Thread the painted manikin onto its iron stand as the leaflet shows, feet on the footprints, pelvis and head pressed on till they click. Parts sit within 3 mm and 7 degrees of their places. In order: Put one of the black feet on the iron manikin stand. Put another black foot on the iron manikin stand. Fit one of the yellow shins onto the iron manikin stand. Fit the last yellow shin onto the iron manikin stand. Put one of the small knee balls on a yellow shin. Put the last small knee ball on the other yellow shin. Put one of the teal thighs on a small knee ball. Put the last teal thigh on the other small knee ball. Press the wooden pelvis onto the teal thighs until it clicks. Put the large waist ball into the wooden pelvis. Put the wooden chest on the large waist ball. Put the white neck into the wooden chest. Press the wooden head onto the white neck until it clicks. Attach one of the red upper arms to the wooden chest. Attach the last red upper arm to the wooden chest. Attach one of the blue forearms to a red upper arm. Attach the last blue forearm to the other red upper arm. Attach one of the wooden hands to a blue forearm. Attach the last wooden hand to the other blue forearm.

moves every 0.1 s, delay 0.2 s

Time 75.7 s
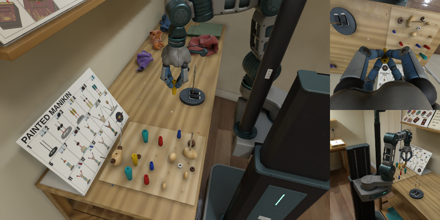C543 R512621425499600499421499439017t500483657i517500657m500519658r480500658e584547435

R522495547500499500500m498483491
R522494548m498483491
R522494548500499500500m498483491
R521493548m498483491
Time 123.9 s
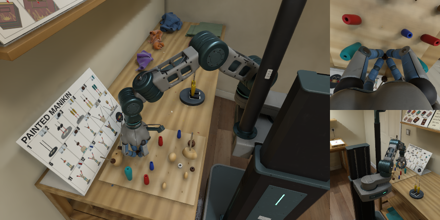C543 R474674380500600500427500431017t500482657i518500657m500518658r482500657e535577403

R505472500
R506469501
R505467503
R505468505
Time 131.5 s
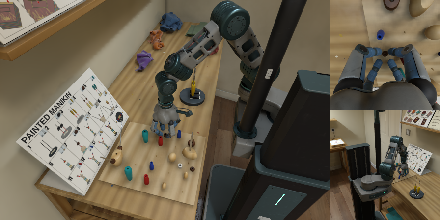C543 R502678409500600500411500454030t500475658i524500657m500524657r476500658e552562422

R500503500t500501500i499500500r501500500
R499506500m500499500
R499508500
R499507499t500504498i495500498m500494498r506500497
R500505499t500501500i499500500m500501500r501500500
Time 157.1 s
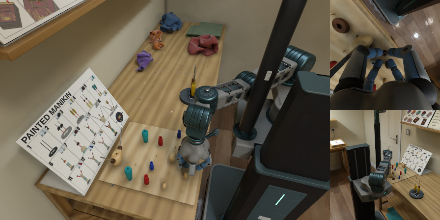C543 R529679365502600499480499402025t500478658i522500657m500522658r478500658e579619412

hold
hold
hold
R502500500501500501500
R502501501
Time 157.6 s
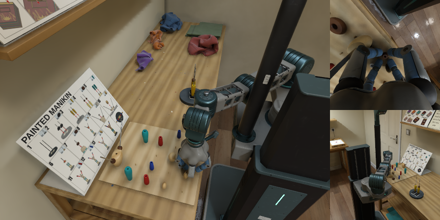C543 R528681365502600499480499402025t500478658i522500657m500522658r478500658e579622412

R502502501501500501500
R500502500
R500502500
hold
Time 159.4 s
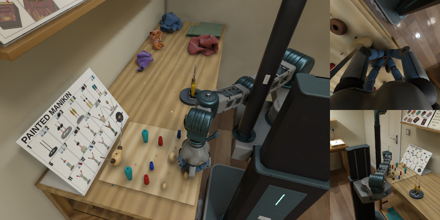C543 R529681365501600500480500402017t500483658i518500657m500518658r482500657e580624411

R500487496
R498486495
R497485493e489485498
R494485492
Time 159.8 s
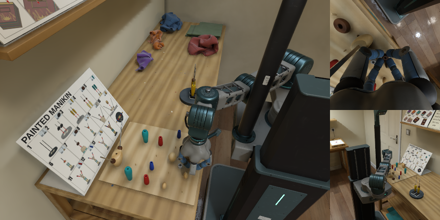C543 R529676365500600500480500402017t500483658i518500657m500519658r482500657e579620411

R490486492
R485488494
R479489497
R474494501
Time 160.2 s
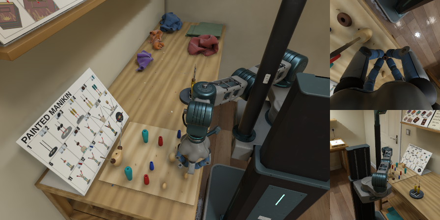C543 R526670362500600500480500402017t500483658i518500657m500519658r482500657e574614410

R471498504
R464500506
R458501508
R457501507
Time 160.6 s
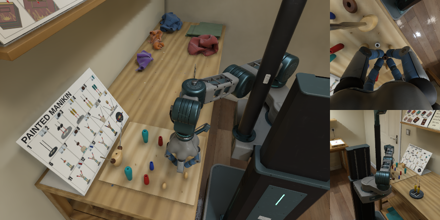C543 R516667362501600500480500402017t500483658i518500657m500519658r482500657e565611410

R460501506
R466500506
R472500506
R480502505
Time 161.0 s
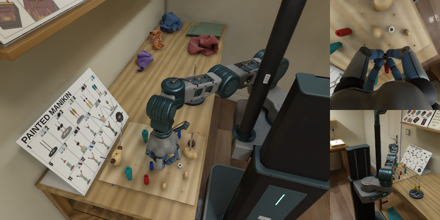C543 R498668364501600500480500402017t500483658i518500657m500518658r482500657e551611409

R487505504
R494507503
R499507502
R501506501
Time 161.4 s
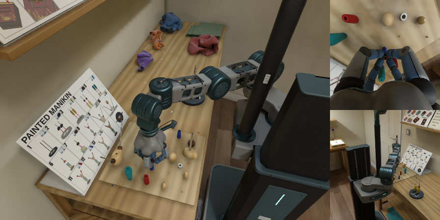C543 R489669366501600500480500402017t500483658i518500657m500518658r482500657e544612408

R501505500
hold
hold
hold
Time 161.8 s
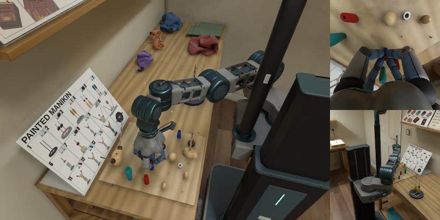C543 R489671367500600500480500402017t500483658i518500657m500519658r482500657e544616409

hold
R501497500
R501494499
R501488499
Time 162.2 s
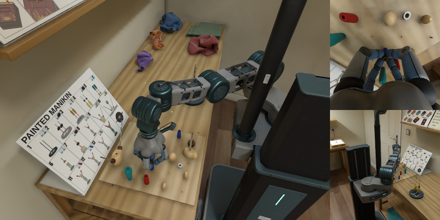C543 R489671367500600500480500402017t500483658i518500657m500519658r482500657e545615409

R502485501
R503483505500501500500
R504482509500502500500
R505481512500503500500
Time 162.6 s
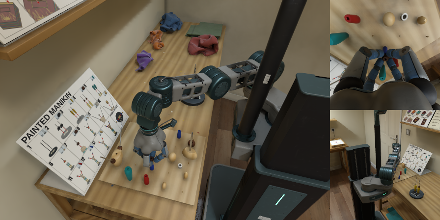C543 R489667367500600500480500402017t500483658i518500657m500519658r482500657e545612409

R506480515500503500500
R508477518500503500500
R509473521500504500500
R511470524500505499500
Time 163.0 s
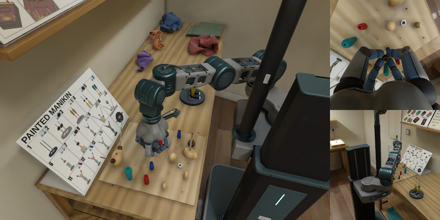C543 R492658372499600500476500403017t500483658i518500657m500519658r482500657e548604412

R512469526500506499500
R512469528500506499500
R513470529500506500500
R513471530500505500500
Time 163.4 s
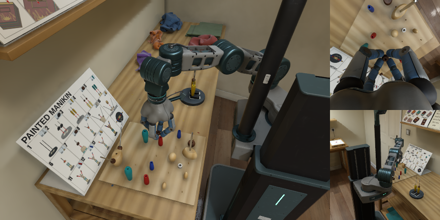C543 R496646383500600500468500405017t500483658i518500657m500519658r482500657e554592419

R514473532501505499500
R516476535501506499500
R518480538500507499500
R520484540500507500500
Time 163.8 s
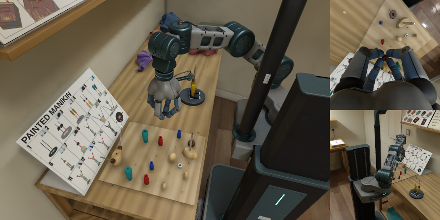C543 R502634396500600500461500408017t500483658i518500657m500519658r482500657e562580427

R520489541500507500500
R520493540500507499500
R520495540500507499500
R520497540500507499500
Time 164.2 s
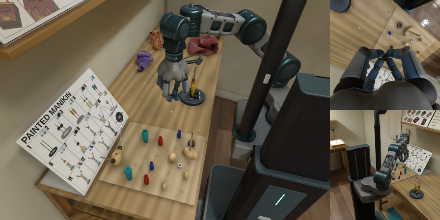C543 R510628413499600500452500413017t500483658i518500657m500519658r482500657e573573437

R521498540500507499500
R521499540500507499500
R520500540500507500500
R519499541500507500500
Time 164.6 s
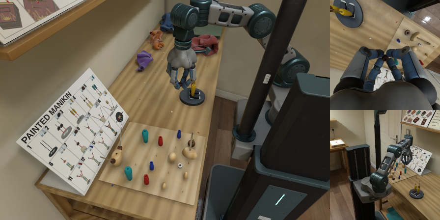C543 R518626430500600500443500418017t500483658i518500657m500519658r482500657e584571445

R519499542500506500500
R518499543500506499500
R519499542500507499500
R518499539500507500500
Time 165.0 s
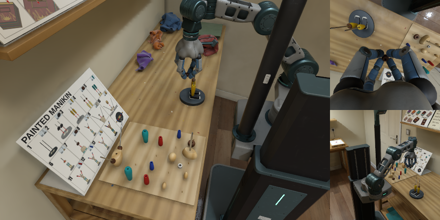C543 R527626450500600500434500425017t500483658i518500657m500519658r482500657e595570453

R516499536501506500500
R514499532501506499500
R513500528500505499500
R512504524500504500500
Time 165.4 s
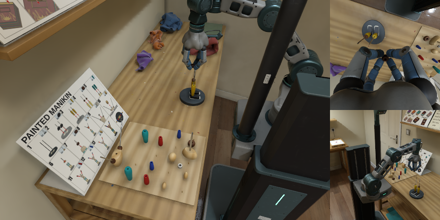C543 R533626464500600500428500430017t500483658i518500657m500519658r482500657e600570457

R509509520500503500500
R505514513
R502517507
R502514502
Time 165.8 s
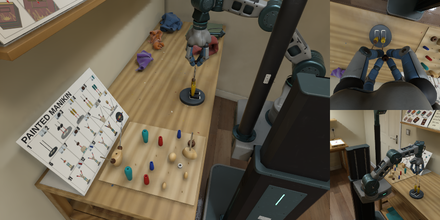C543 R537628474500600500424500435017t500483658i518500657m500519658r482500657e603571461

R502508500
R501504500
hold
hold
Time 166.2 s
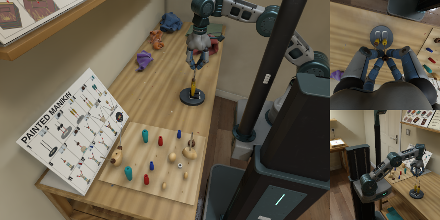C543 R538633475500600500424500434017t500483658i518500657m500519658r482500657e603577462

hold
R500501501
R501502501
R501503501
R501503501
R501503500
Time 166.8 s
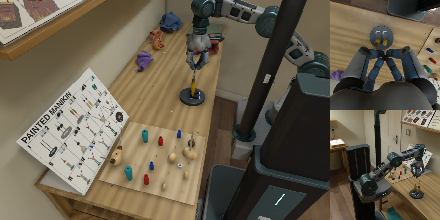C543 R538634475500600500424500435017t500483658i518500657m500519658r482500657e603578462

R500504500
R499505500
R499505500
R500506500
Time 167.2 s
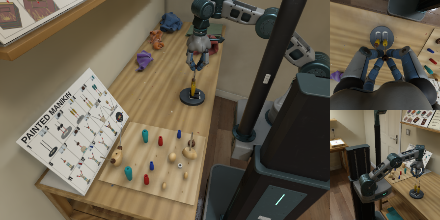C543 R539635475500600500424500434017t500483658i518500657m500519658r482500657e603579462

R501507500
R501507501
R500505501
R500503500
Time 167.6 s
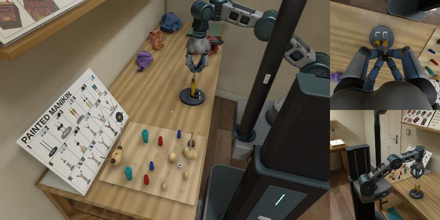C543 R538638475500600500424500434017t500483658i518500657m500519658r482500657e603582462

R500501500
hold
hold
R500502500
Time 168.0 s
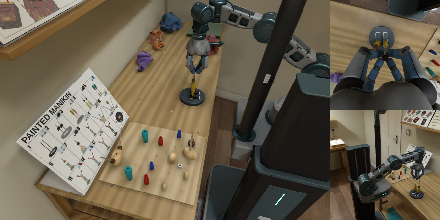C543 R538640476500600500424500435017t500483658i518500657m500519658r482500657e603583462

R500505500
R501510500
R500514500
R500519501
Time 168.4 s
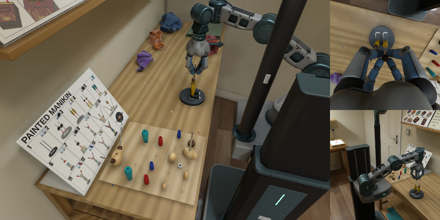C543 R538641476500600500424500434017t500483658i518500657m500519658r482500657e602584462

R500522501
R501524501
R501523500t500501500m500497499
R501520500
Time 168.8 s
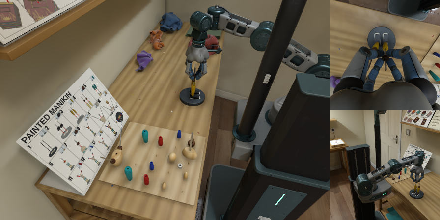C543 R538651476500600500425500434017t500483657i518500657m500519658r482500657e602594462

R500517500
R500512500
R500508499r501500500
Rt500505500i496500501m500496501r504500501
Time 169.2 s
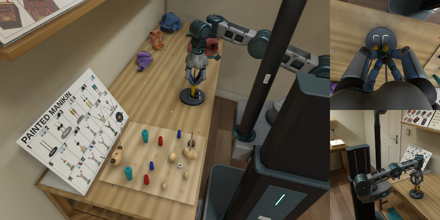C543 R539658476500600500424500434014t500484657i517500657m500517657r483500657e601602461

R500501500
Rt500505500m500496500r504500500
Rt500505500i495500500m500500499r505500500
Rt500495500i504500500m500505500r495500500
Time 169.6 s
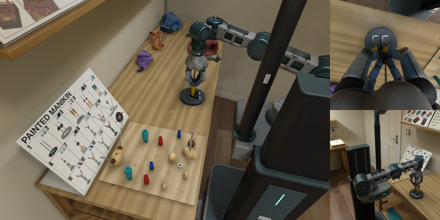C543 R539659476500600500424500434007t500488658i514500658m500514658r486500658e601603461

Rt500486500i511500500m500512500r488500500
Ri511500499
Rm500507500
hold
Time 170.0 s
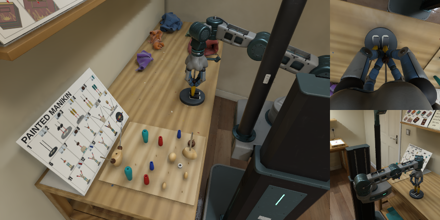C543 R539659476500600500424500435020t500481658i519500658m500520658r481500658e601603461

hold
Ri501500500
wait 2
R500496500
R499492500
R499485500
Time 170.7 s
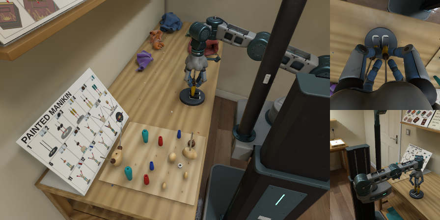C543 R539659476500600500424500434030t500475658i524500657m500524658r475500658e601603461

R499478500
R500469500
R501462501
R502456500
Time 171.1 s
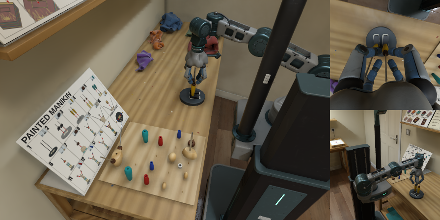C543 R538651476500600500424500435031t500475658i524500657m500524658r475500658e602593462

R501453499
R498456497
R494462493i501500500m500501500
R487473484500501500500
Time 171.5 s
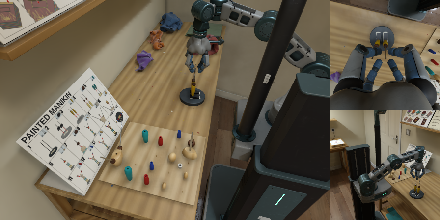C543 R539635476500600500424500435031t500475658i524500657m500524658r475500658e603579462

R481482475t500499500r499500500
R475492468501501500500i501500500m500501500
R471498464501501500500t500498500i501500500m500502500r498500500
R469499461500502500500
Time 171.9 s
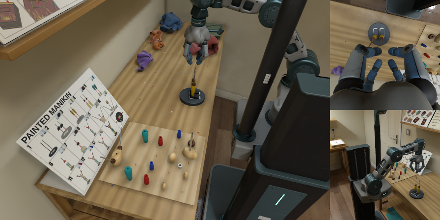C543 R534623469500600500424500435031t500475658i525500657m500525658r475500658e601567460

R468498461i502500500r498500500
R467499460500501500500
R468500460500501500500t500499500i502500500m500501500r498500500
R470500460500501501500
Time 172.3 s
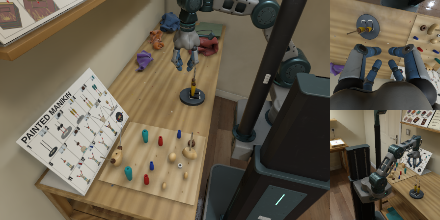C543 R521622453500600500422500437035t500473658i526500657m500527658r473500658e590566454

R471500461500502501500t500498500i502500500m500502500
R470500461
R467501459t500498500i502500500m500502500r498500500
R467501459500501501500
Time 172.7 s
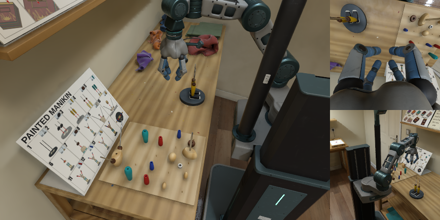C543 R508622437500600500421500439037t500472658i528500657m500528658r472500658e577566447

R469502460500502501500t500498500i502500500m500502500r498500500
R469506461501502501500
R469511461501502500500
R473521466
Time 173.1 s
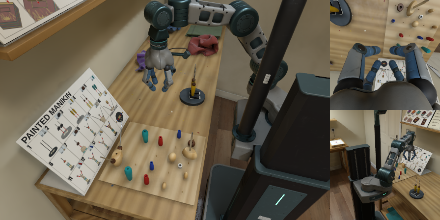C543 R495623419500600500420500440041t500470658i530500658m500530658r470500658e564566437

R478531471
R485538481
R490541489
R495540495
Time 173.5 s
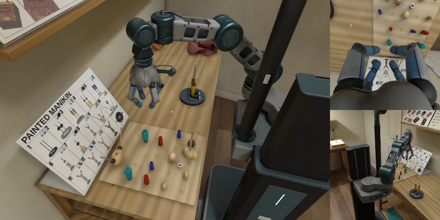C543 R484632404501600501419501442043t500469658i531500658m500531658r469500658e550576427

R499538499499500501500
R501536501
R501535501
R500532500
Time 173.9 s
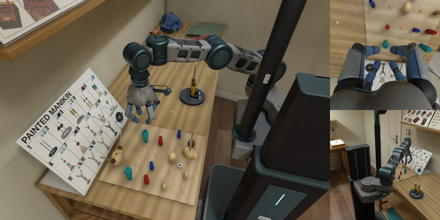C543 R481650401500600501419501442043t500469658i531500658m500531658r469500658e547597427

R500528499
R500522500
R501516500
R500513500
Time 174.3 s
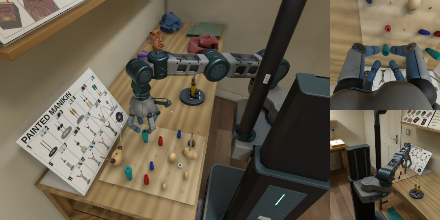C543 R481662401500600500419500442043t500469658i531500658m500531658r469500658e547606427

R499513499
R499512499
R500509499
R500504500
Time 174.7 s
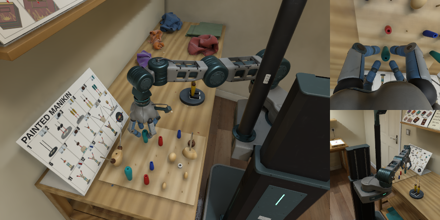C543 R481669401500600500419500442043t500469658i531500658m500531658r469500658e546613427

hold
hold
hold
Rt500507500i495500500m500494500r506500500
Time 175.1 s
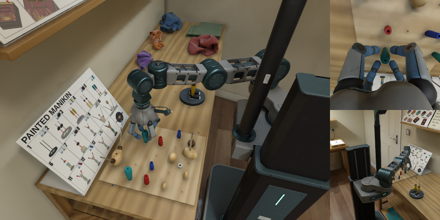C543 R481671401500600500419500442043t500469658i531500658m500531658r469500658e546615427

hold
Ri495500500m500494500r506500500
Rt500507499i495500500m500494499r506500499
Rt500507500i495500500m500494500r506500500
Rt500506500i495500500m500494500r506500500
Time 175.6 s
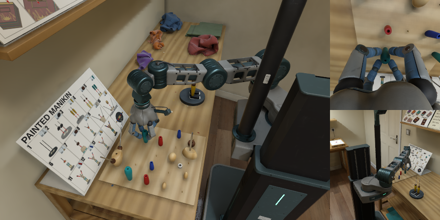C543 R481671401500600500419500442031t500476658i526500658m500525658r475500658e546615427

Rt500500499i495500500m500499500r505500500
Rt500502499i499500500m500497499r502500499
Rt500506497i495500497m500492496r506500496
Rt500510496i490500495m500488494r511500494
Rt500511496i487500494m500485493r514500494
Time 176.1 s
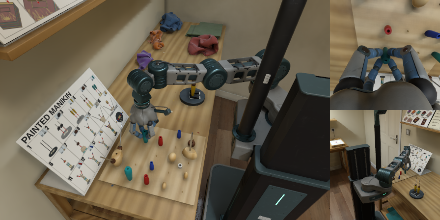C543 R481671401500600500419500442024t500480658i522500658m500522658r479500658e546615427

Rr513500494
hold
hold
R500497499
R500494499
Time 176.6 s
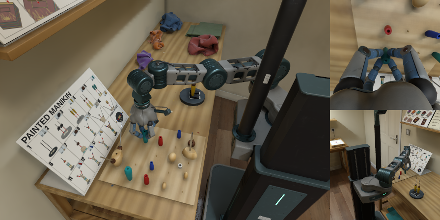C543 R481671401500600500419500442022t500481658i522500657m500522658r480500657e546615427

R500491500
R501490500
R501488499
R501486499
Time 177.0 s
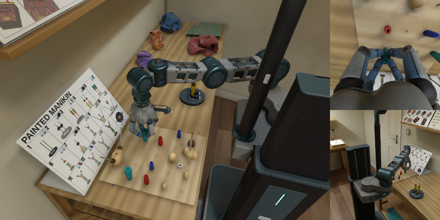C543 R481668401500600500419500442022t500481658i522500657m500522658r480500657e546613427

R500481501
R500475502
R501466501
R501460500
